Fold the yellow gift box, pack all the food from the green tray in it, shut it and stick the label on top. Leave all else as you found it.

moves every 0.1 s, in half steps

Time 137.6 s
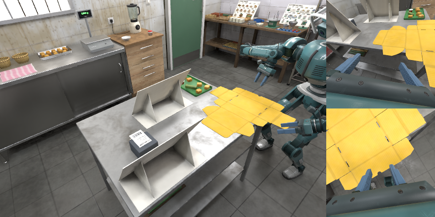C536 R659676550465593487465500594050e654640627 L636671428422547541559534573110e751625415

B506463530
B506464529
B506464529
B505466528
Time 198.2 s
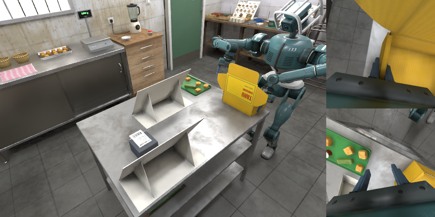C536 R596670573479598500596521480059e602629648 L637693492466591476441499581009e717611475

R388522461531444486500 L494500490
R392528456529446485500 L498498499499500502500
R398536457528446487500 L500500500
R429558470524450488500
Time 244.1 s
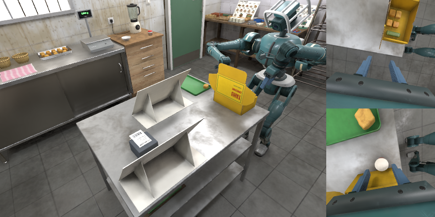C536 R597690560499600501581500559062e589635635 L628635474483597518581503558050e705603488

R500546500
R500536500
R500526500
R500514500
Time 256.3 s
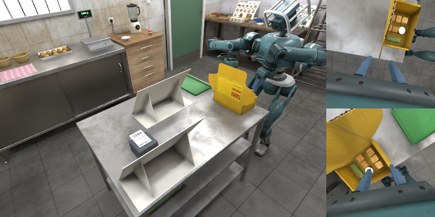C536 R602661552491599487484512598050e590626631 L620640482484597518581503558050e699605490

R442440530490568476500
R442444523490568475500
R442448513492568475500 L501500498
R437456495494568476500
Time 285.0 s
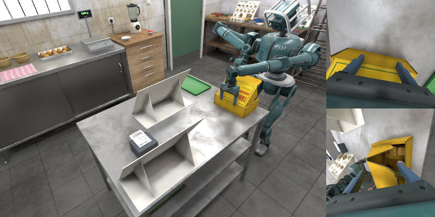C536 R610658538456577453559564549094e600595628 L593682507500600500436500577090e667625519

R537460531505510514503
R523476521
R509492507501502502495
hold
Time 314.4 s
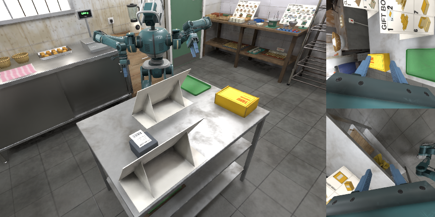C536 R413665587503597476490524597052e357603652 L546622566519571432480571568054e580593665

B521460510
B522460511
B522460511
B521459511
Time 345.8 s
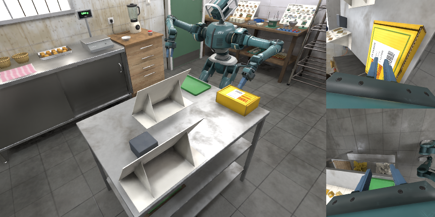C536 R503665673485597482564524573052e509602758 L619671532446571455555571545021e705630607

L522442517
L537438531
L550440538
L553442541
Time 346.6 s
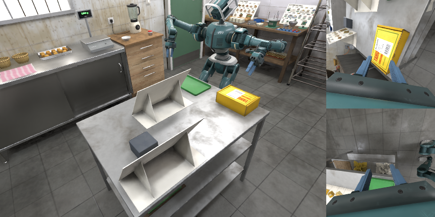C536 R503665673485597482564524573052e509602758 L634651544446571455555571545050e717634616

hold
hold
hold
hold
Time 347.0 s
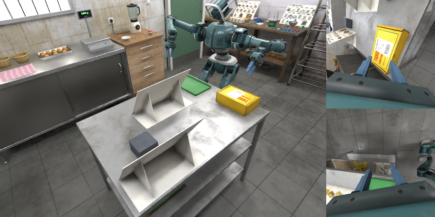C536 R503665673485597482564524573052e509602758 L634651543446571455555571545050e717634616

hold
hold
hold
hold
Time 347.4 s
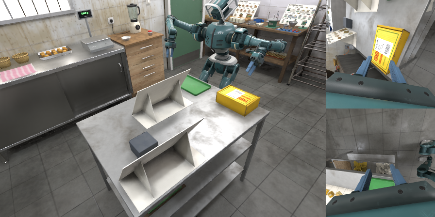C536 R503665673485597482564524573052e509602758 L634651543446571455555571545050e717634616

done
